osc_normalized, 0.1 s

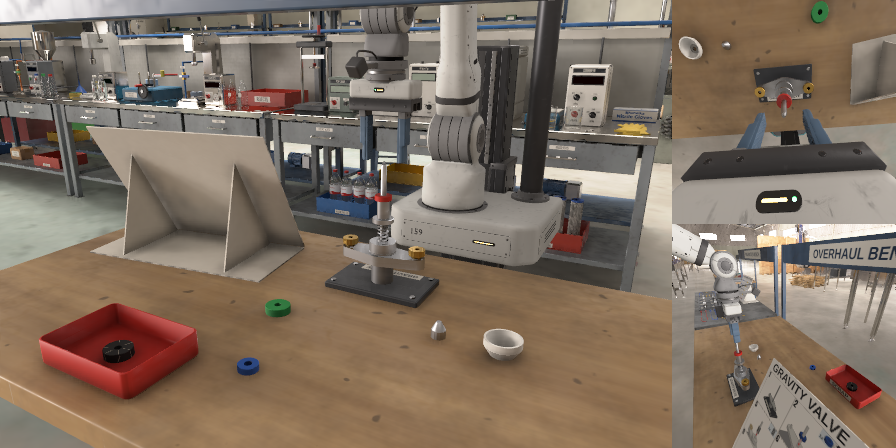R 457 14 244, 0 0 -100, 2 -100 0, 53. Base. Camera 1275 421 420, -81 -50 -31, -52 85 -1

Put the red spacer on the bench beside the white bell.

[0.001, 0.000, -0.041, 0.000, 0.000, 0.000, 0.07, 0.000, 0.000, 0.000]
